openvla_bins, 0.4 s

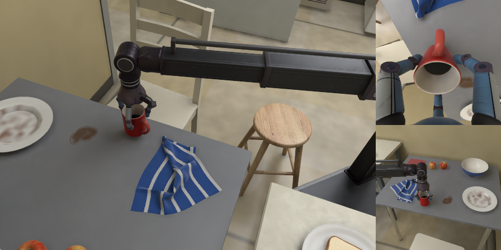R -184 -28 1120, -5 67 74, -93 24 -28, 71, tips 0 -44 147, 36 20 147, -40 22 146. Camera 897, 5 -68 -73

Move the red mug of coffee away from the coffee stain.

128 122 121 128 128 128 101 128 128 128 128 129 129 129 129 129
